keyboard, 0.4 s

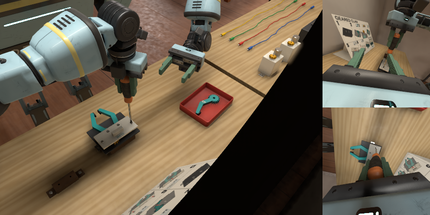R -87 483 511, 1 100 1, 95 0 -30, 29. L 45 488 587, -48 0 -88, -88 0 48, 66. Base. Camera 688, 1 74 68, 100 -2 0

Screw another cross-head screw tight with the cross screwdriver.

R> a2 w1 e45 x29
